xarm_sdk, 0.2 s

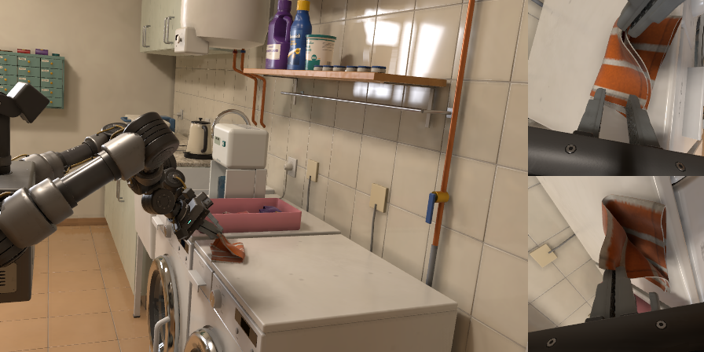R 625 -6 925, 87 10 -49, -50 23 -83, 2. L 649 76 901, 58 -53 -62, -72 3 -69, 27. Base. Camera 168 -1402 1375, 38 91 -18, 92 -38 8
right.set_servo_cartesian([625.4, -5.9, 924.5, -120.5, 14.7, -91.8])
right.set_gripper_position(17)
left.set_servo_cartesian([648.8, 75.5, 901.1, -132.0, -21.1, -114.4])
left.set_gripper_position(205)
base.move(0.0, 0.0, 0.0)

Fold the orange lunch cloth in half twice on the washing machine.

right.set_servo_cartesian([625.6, -5.0, 923.8, -120.5, 14.7, -92.2])
right.set_gripper_position(0)
left.set_servo_cartesian([649.8, 77.1, 900.9, -132.2, -21.2, -114.3])
base.move(-0.1, 0.0, 0.0)
